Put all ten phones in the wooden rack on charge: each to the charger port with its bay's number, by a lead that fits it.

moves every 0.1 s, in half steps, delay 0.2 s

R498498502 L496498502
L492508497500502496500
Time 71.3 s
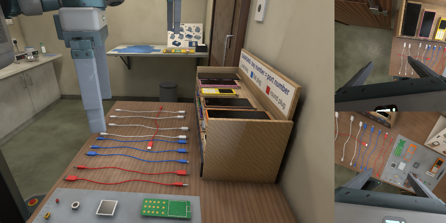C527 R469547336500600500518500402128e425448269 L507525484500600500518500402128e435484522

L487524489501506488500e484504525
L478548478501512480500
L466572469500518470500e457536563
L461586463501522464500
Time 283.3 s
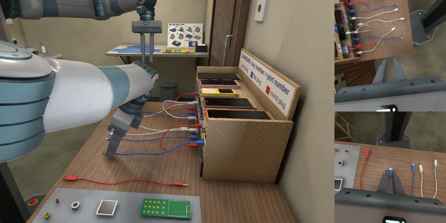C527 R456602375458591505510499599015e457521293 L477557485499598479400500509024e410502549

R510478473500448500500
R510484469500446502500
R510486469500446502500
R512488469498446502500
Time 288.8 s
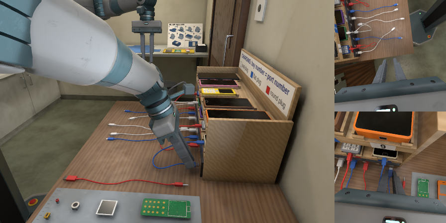C527 R517601361544590496492500400015e460500293 L477557485499598479400500509024e410502549

R504498500
R504498500
hold
hold
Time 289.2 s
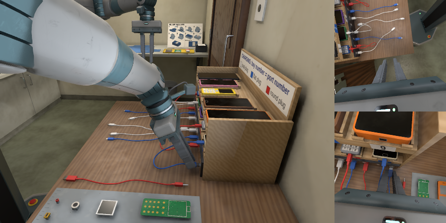C527 R517601361544590496492500400015e460500294 L477557485499598479400500509024e410502549

R504500500
hold
R504500498
R504500498
R506500498
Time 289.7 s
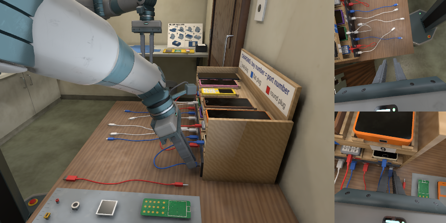C527 R518601361544590496492500400015e460500294 L477557485499598479400500509024e410502549

hold
R506498498
R506498498
R508498499
R508498499
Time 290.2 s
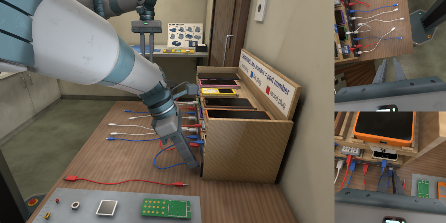C527 R518601361543590496492500400015e460500294 L477557485499598479400500509024e410502549

R508498499
R508498499
R510498499
R510500499
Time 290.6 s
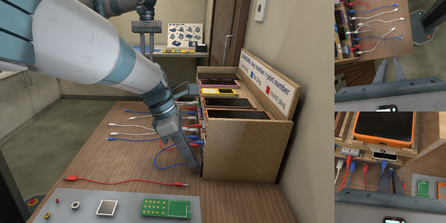C527 R518601361543590496492500400015e461500294 L477557485499598479400500509024e410502549

R512500499
R500500500500500500500
R498500500500500498500
hold
hold
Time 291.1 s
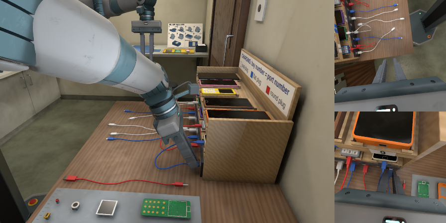C527 R519601361543590496492500400015e461500294 L477557485499598479400500509024e410502549

hold
hold
hold
hold
R498500500
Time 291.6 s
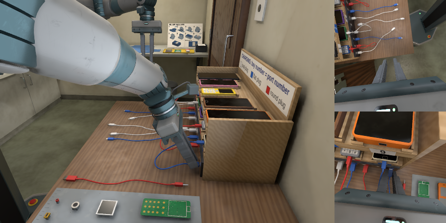C527 R519601361544590496492500400015e461501294 L477557485499598479400500509024e410502549

hold
R500500500
hold
R502500500
R504500500
hold
R506500498
hold
R508500499
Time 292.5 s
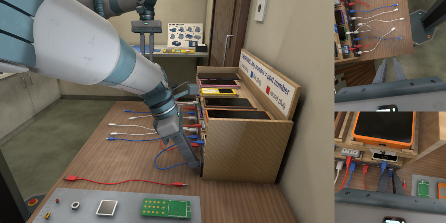C527 R519601361544590496492500400015e461501294 L477557485499598479400500509024e410502549

hold
R510500499
hold
R510500499
R510500499
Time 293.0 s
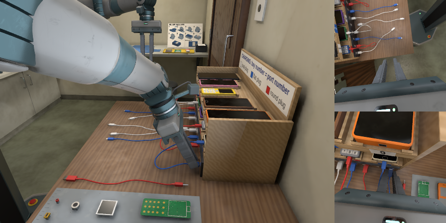C527 R519601361543590496492500400015e461501294 L477557485499598479400500509024e410502549

R510500499
R510500499
R510500499
R512500499
hold
R514500497
hold
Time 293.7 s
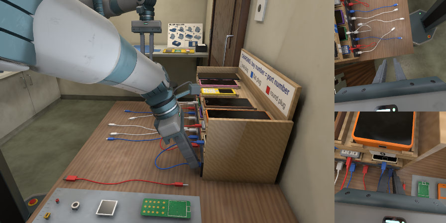C527 R520601361543590496492500400015e461501295 L477557485499598479400500509024e410502549

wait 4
R508500499
R504500500
R502500500
R500500500
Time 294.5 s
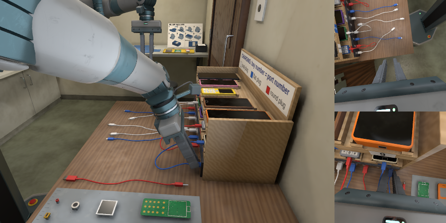C527 R520601361543590496492500400015e461501295 L477557485499598479400500509024e410502549

hold
hold
hold
hold
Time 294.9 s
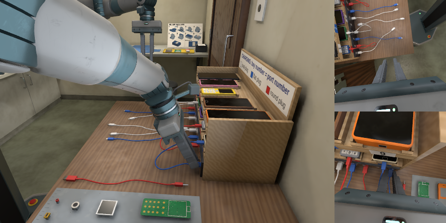C527 R520601361544590496492500400015e461501294 L477557485499598479400500509024e410502549

hold
R498500500
R496500500
R494500500
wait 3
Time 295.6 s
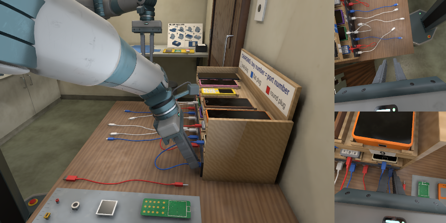C527 R520601361544590496492500400015e461501294 L477557485498598479400500509024e410502549

hold
hold
hold
R498498500500500500500
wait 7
R498498500500500500514
R498498500500500500509
hold
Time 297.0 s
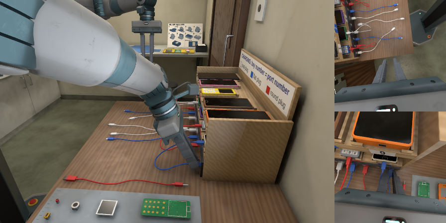C527 R520601361544590497492500400015e460501294 L477557485499598479400500509024e410502549

hold
hold
hold
R488482497
R476464494
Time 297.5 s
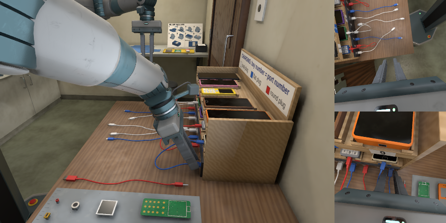C527 R520601361544590497492500400024e460501294 L477557485499598479400500509024e410502549

R463436491500500500505
R453414488
R446404492500500500497
R448406498
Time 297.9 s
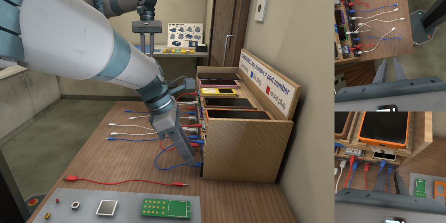C527 R516596360544590497492500400029e459499292 L477557485498598479400500509024e410502549

R461428517500498502500
R475448538e514468525
R488468573500498504500
R492478604500496504500
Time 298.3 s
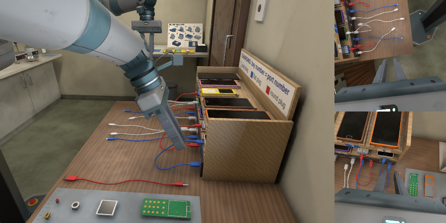C527 R509582361544590497493500400027e456492287 L477557484499598479400500508024e410502549

R497484626
R496490638500496502500
R496496638
R498500634e546504630
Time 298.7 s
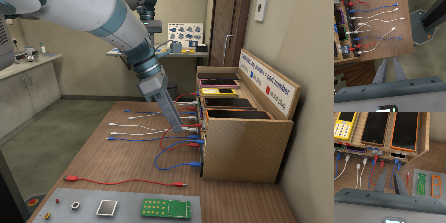C527 R509579376543590498494500400027e462489297 L477557485498598479400500509024e410502549

R500508632
R504514633500498500500
R509520623
R514526609
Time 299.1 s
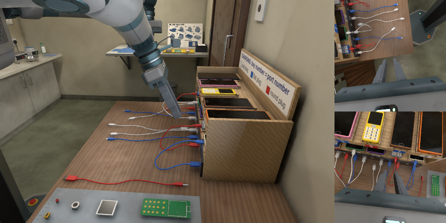C527 R509579397542591498495500400027e470489317 L477557485499598479400500509024e410501549

R514540579
R514552551
R514570527
R515582513
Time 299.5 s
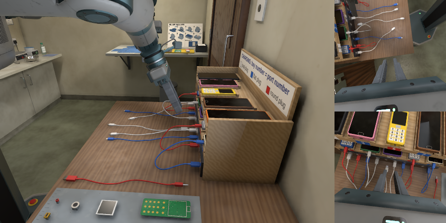C527 R511584414542591497496499400027e474493335 L477558485499598479400500509024e410501549

R512580507
R508568505
R502544502
hold
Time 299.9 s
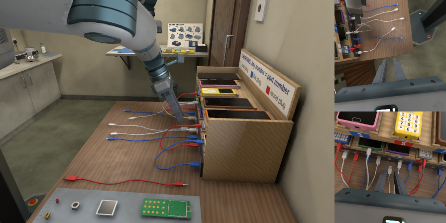C527 R514597417542591497496499400027e474501340 L477557485499598479400500509024e410501549

hold
hold
hold
hold
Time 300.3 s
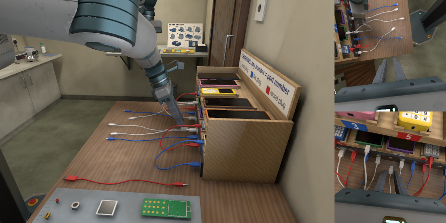C527 R514601417542591498496500400027e474505341 L477557485499598479400500509024e410501549

hold
R498498496
hold
R500498496
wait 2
R498498498
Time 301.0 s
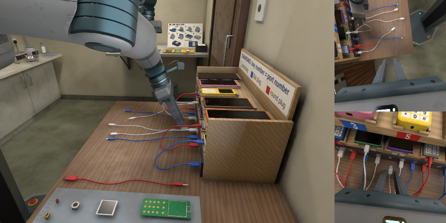C527 R514601417542591498496500400027e474505341 L477557485499598479400500509024e410501549

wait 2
R500500498
R502504496
R506506496
R508508497500498500500
R508510499
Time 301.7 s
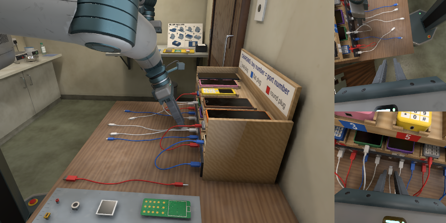C527 R514601417542591498496500400027e474505341 L477557485499598479400500509024e410501549

R506512498
R506512498
R504510496
R502510496
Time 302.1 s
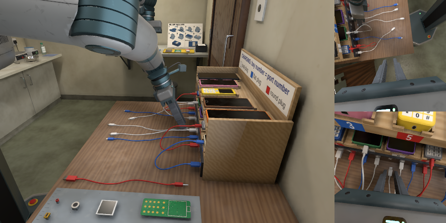C527 R516603417542591498497499400027e473506341 L477557485499598479400500509024e410501549

hold
R498504498
R498502498
hold
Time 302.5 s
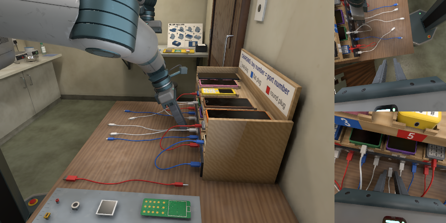C527 R516605416542591498497499400027e473507341 L477557485499598479400500509024e410501549

R498500498
hold
hold
R498498498500500500474
hold
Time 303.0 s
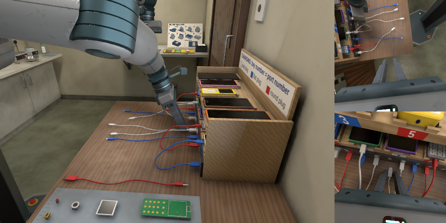C527 R516605416542591498497499400027e473508341 L477557485499598479400500509024e410501549

hold
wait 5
R494480500502500500500
R488458499502502500500
R482432501502504500500
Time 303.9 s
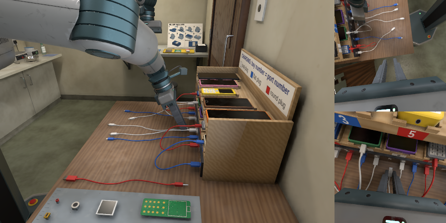C527 R516605416542591498497499400015e473508342 L477557485499598479400500509024e410501549

R478414502500506502500
R474400504500506502500
R467394506500506504500
R460390505502504506500e500430496 Le504504496
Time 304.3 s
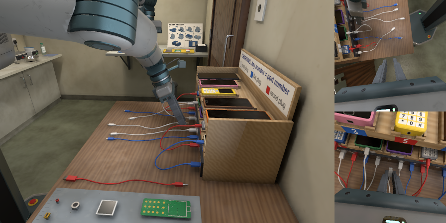C527 R514597417542591498495500400015e474503340 L477557485499598479400500509024e410501549

R451392506501502508500
R447392506501502508500
R443394506499500508500
R441396506499500508500
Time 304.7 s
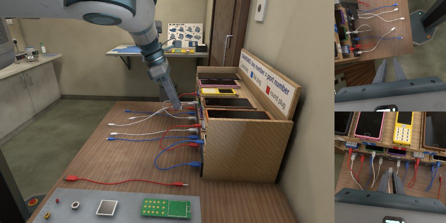C527 R509581418540592498493501400015e474492339 L477558485498598479400500509024e410501549

R439396505499500508500
R436398501499500510500
R434398497499500510500
R432398493501500510500
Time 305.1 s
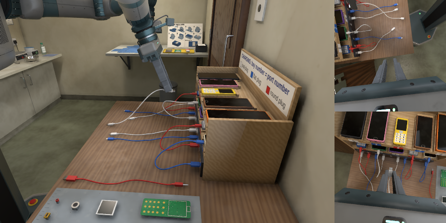C527 R501565419536593498493501400015e473482338 L477557485499598479400500509024e410501549

R430398491501500510500
R427396486501500510500e483434487
R423394482499500510500
R423392478499500510500
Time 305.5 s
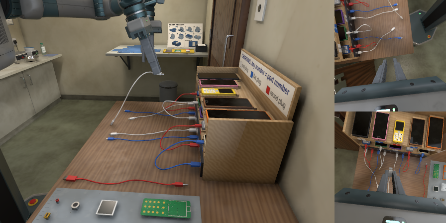C527 R490549419532595499493501400015e471472336 L477557485498598479400500509024e410501549

R424396472499500510500
R424408468501500510500
R426426464499500510500
R429448453
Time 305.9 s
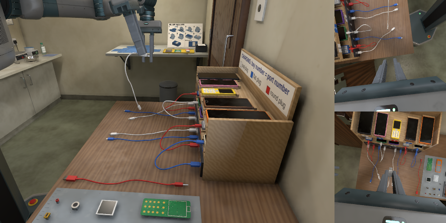C527 R479533417527596499493501400015e468462333 L477557485499598479400500509024e410502549

R437466437500502506500
R444480414e476488420
R454486394500500504500
R461494383500500504500
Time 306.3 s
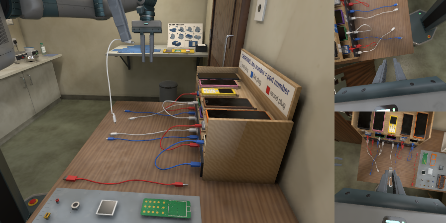C527 R468523410523597499493500400015e465456327 L477557485499598479400500509024e410502549

R465504383
R472530392
R481554404e477546406
R504566426498500500500
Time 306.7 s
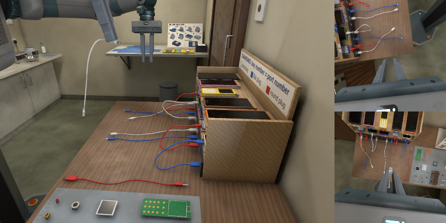C527 R462522394522598499493501400015e460456311 L477557485499598479400500509024e410502549

R530566448498500496500
R564562471499500492500
R593560487499500490500
R605562494499500488500e513552493
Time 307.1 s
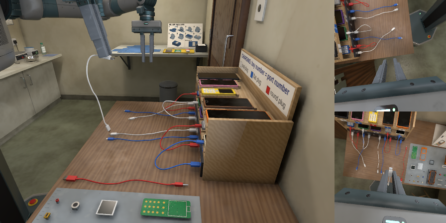C527 R461531381522598499493500400015e457463298 L477557485499598479400500508024e410502549

R605566496499500488500
R597572493501500486500
R591576491501500486500
R583582490499500486500
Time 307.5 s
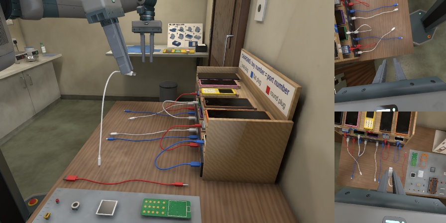C527 R476541379526596498493500400015e459471296 L477557485499598479400500509024e410502549

R577586492499500486500
R571590495499500486500e513556509
R566594497499500488500
R562596497501500488500
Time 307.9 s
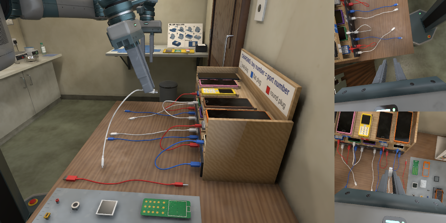C527 R490553378532595498492500400015e460480296 L477557484499598479400500509024e410502549

R556598496501500490500
R550602496501500490500
R546604497
R546606497501498492500
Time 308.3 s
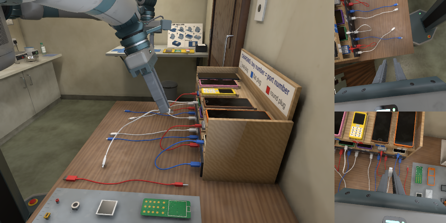C527 R500568377537593497492500400015e462489297 L477557485499598479400500509024e410502549

R548604496e508556521
R547598491500500494500
R545588487500500496500
R535570487
